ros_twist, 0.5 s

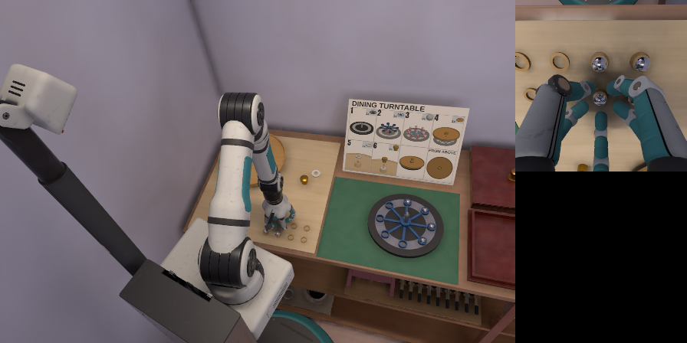R 422 130 33, 0 0 -100, 63 77 0, 34, tips 0 -25 147, 24 -8 146, 14 20 147, -15 21 147, -24 -8 147. Base. Camera -185 -410 1352, 45 44 -78, 52 -84 -17

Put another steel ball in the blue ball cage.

twist: {linear: {x: -0.001, y: -0.002, z: -0.021}, angular: {x: 0.01, y: 0.01, z: 0.02}}
gripper: {position: 0.030}
thumb: {thumb_x: 0.000, thumb_y: 0.006, thumb_z: 0.000}
index: {index_x: -0.006, index_y: 0.001, index_z: 0.001}
middle: {middle_x: -0.004, middle_y: -0.006, middle_z: 0.000}
ring: {ring_x: 0.005, ring_y: -0.006, ring_z: -0.001}
little: {little_x: 0.006, little_y: 0.004, little_z: 0.000}
cmd_vel: {linear: {x: 0.000, y: 0.000}, angular: {z: 0.000}}
